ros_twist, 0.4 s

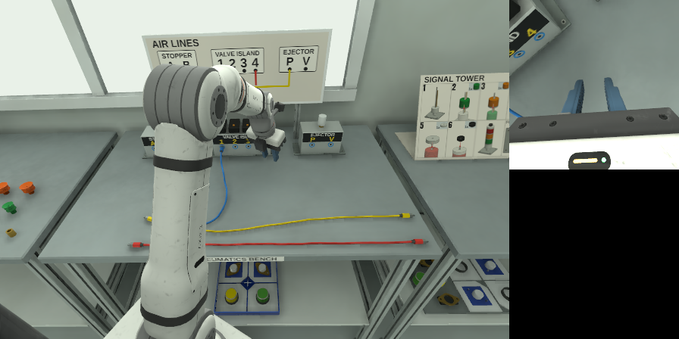R 631 121 98, 30 0 -95, -3 -100 -1, 30. Base. Camera -14 -224 648, 65 41 -64, 51 -86 -4

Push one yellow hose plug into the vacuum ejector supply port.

twist: {linear: {x: 0.018, y: -0.234, z: -0.007}, angular: {x: 0.02, y: 0.00, z: -0.58}}
gripper: {position: 0.030}
cmd_vel: {linear: {x: 0.000, y: 0.000}, angular: {z: 0.000}}
